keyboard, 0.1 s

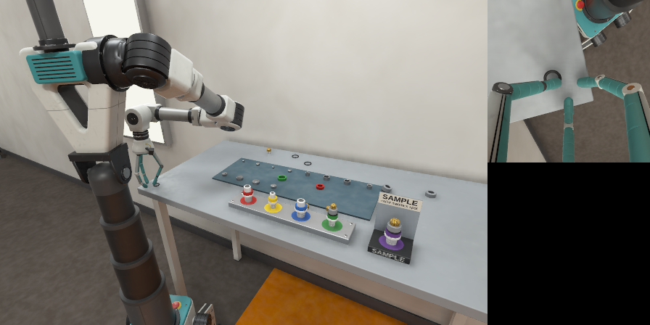R -448 544 1026, -7 100 -1, -98 -7 -19, 28, tips 0 -19 199, 18 11 199, -18 10 199. Base. Camera 561, -3 42 91, 100 8 0

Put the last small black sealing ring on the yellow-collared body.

> r2 thumb 0 -1 -1
